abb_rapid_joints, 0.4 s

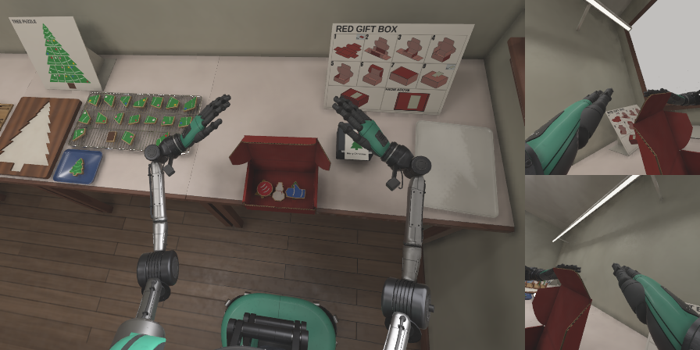R joints 59 25 -17 53 119 -62 -58, 687 -164 1032, 22 84 -49, 54 32 78, 30, tips 55 104 74, 27 144 97, 4 154 102, -17 145 97, -39 121 88. L joints 54 14 4 58 96 -69 -52, 682 159 1031, 24 -84 -49, -55 30 -78, 29, tips 56 -104 75, 27 -143 97, 5 -153 102, -18 -145 97, -40 -123 86. Torso joints 237. Base. Camera 267 -93 1764, 36 16 -92, 13 -98 -12
T_ROB_R: MoveAbsJ [58.5,25.1,-17.0,52.5,119.0,-62.5,-57.9], vmax, fine, tool0;
T_ROB_R: g_MoveTo 29.8;
T_ROB_R: Set_thumb [55.4,104.0,74.1];
T_ROB_R: Set_index [26.7,143.8,96.8];
T_ROB_R: Set_middle [4.4,153.7,101.6];
T_ROB_R: Set_ring [-17.5,144.9,97.4];
T_ROB_R: Set_little [-39.3,120.6,88.2];
T_ROB_L: MoveAbsJ [53.7,14.3,3.7,58.5,96.0,-68.8,-52.0], vmax, fine, tool0;
T_ROB_L: g_MoveTo 29.5;
T_ROB_L: Set_thumb [55.7,-103.7,74.7];
T_ROB_L: Set_index [26.8,-143.2,96.9];
T_ROB_L: Set_middle [4.6,-153.1,101.7];
T_ROB_L: Set_ring [-17.7,-144.5,97.2];
T_ROB_L: Set_little [-40.1,-122.6,85.5];
Set_torso [237.0];
Set_base [0.0,0.0,0.0];

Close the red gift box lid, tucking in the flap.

T_ROB_R: MoveAbsJ [58.5,25.1,-17.0,52.6,119.0,-62.5,-57.8], vmax, fine, tool0;
T_ROB_R: g_MoveTo 29.7;
T_ROB_R: Set_thumb [55.6,104.2,73.9];
T_ROB_R: Set_index [26.7,143.1,96.3];
T_ROB_R: Set_middle [4.7,152.9,102.4];
T_ROB_R: Set_ring [-17.2,145.0,97.4];
T_ROB_R: Set_little [-40.2,122.8,85.2];
T_ROB_L: MoveAbsJ [53.6,14.3,3.7,58.6,96.0,-68.8,-51.9], vmax, fine, tool0;
T_ROB_L: g_MoveTo 77.0;
T_ROB_L: Set_thumb [49.8,-12.4,124.0];
T_ROB_L: Set_index [21.6,-108.2,122.8];
T_ROB_L: Set_middle [3.6,-114.2,123.2];
T_ROB_L: Set_ring [-13.5,-121.7,116.3];
T_ROB_L: Set_little [-32.9,-114.3,94.9];
